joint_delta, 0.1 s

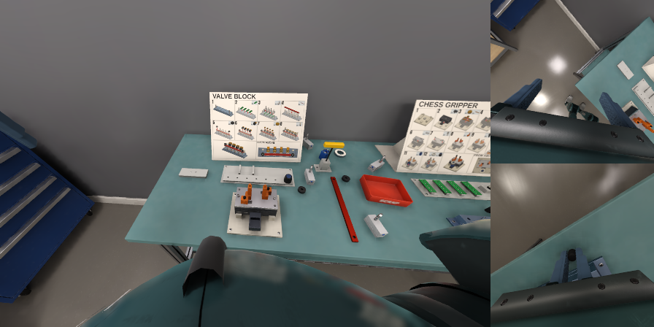R joints 60 94 -117 45 -42 55 -33, 137 -776 868, 0 0 -100, 54 84 0, 15. L joints -3 119 17 111 -69 81 -133, 403 400 1209, 24 8 -97, 34 -94 0, 110. Torso joints 465. Base. Head -10 45. Camera 109 -14 1396, 70 -12 -71, -17 -98 0

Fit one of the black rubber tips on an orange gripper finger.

R508528535546440501528485 L502499499500499501500500
